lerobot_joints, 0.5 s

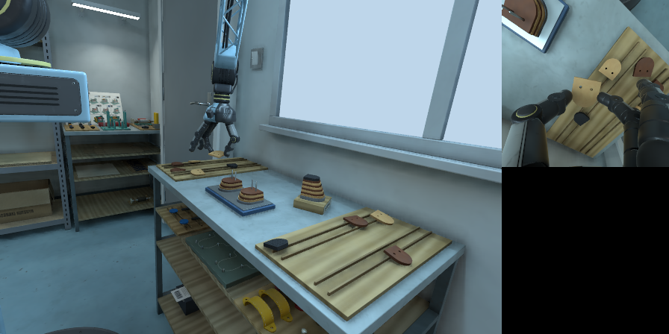R joints 10 52 43 112 -54 42 -57, 614 237 108, -3 -1 -100, -56 83 1, 43, tips 0 -36 176, 30 98 176, 0 31 178, -30 98 176. Torso joints 554. Base. Camera 134 -631 307, 57 78 -25, 81 -58 7
{"j1.pos": 10.3, "j2.pos": 51.8, "j3.pos": 43.3, "j4.pos": 111.6, "j5.pos": -53.7, "j6.pos": 41.5, "j7.pos": -57.1, "grip.pos": 29, "thumb_x.pos": 0.0, "thumb_y.pos": -35.6, "thumb_z.pos": 175.7, "index_x.pos": 30.3, "index_y.pos": 97.7, "index_z.pos": 175.7, "middle_x.pos": 0.0, "middle_y.pos": 31.1, "middle_z.pos": 177.7, "ring_x.pos": -30.3, "ring_y.pos": 97.8, "ring_z.pos": 175.7, "t1.pos": 553.9, "forward.pos": 0.0, "left.pos": 0.0, "turn_left.pos": 0.0}

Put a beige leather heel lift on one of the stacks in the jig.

{"j1.pos": 11.4, "j2.pos": 48.6, "j3.pos": 40.8, "j4.pos": 113.6, "j5.pos": -48.1, "j6.pos": 39.7, "j7.pos": -41.7, "grip.pos": 19, "thumb_x.pos": 0.0, "thumb_y.pos": -29.0, "thumb_z.pos": 174.5, "index_x.pos": 30.3, "index_y.pos": 97.6, "index_z.pos": 175.8, "middle_x.pos": 0.0, "middle_y.pos": 22.1, "middle_z.pos": 175.5, "ring_x.pos": -30.3, "ring_y.pos": 97.7, "ring_z.pos": 175.7, "t1.pos": 553.9, "forward.pos": 0.0, "left.pos": 0.0, "turn_left.pos": 0.0}
